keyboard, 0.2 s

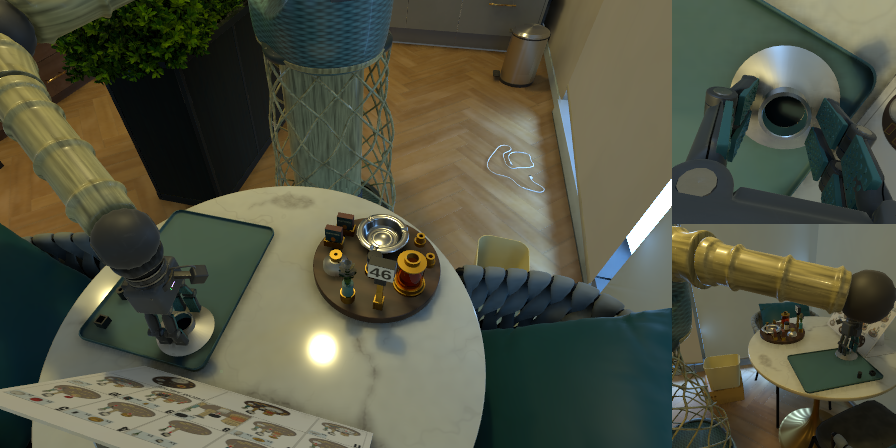R -306 638 367, 1 100 1, -10 1 -100, 56. Camera 1431, -2 72 69, 100 3 0

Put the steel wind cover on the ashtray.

> f1
